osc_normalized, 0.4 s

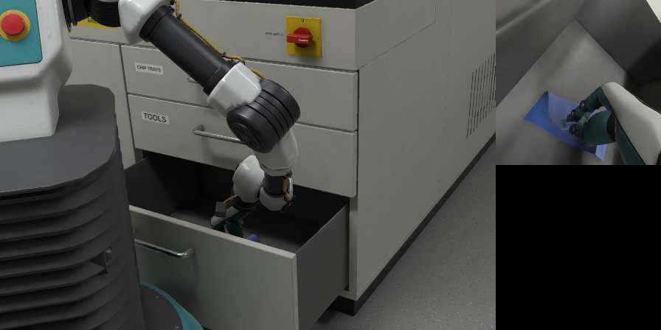R 267 -376 229, -6 -18 -98, 74 65 -16, 0, tips 14 38 125, 25 50 126, 6 54 126, -10 43 56, -22 42 51. Camera -1017 -198 1030, 90 -15 -41, -19 -98 -6

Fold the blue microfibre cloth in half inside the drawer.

[0.113, 0.139, -0.041, 0.040, 0.080, -0.013, 1.00, 0.000, 0.000, 0.000, 0.000, 0.000, 0.000, 0.000, 0.000, 0.000, 0.000, 0.000, 0.000, 0.000, 0.000, 0.000]
